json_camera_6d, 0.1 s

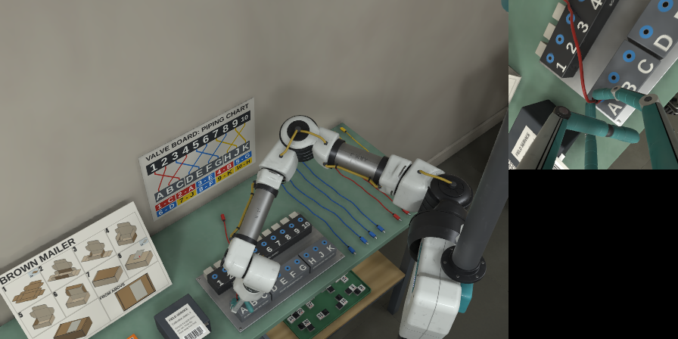R -50 369 1673, -24 40 89, 60 77 -19, 34, tips 0 53 154, 8 1 199, -9 0 199. Base. Camera 1565, -2 -67 -74
{"arm": {"position": [-0.050, 0.369, 1.673], "rotation": [0.761, -0.491, 0.424, 0.604, 0.774, -0.188], "gripper": 0.034, "thumb": [0.000, 0.053, 0.154], "index": [0.008, 0.001, 0.199], "middle": [-0.009, 0.000, 0.199]}, "base": [0.000, 0.000, 0.000]}

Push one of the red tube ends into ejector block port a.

{"arm": {"position": [-0.049, 0.372, 1.676], "rotation": [0.762, -0.491, 0.422, 0.605, 0.773, -0.191], "gripper": 0.031, "thumb": [0.000, 0.053, 0.155], "index": [0.001, 0.002, 0.199], "middle": [-0.008, 0.005, 0.199]}, "base": [0.000, 0.000, 0.000]}
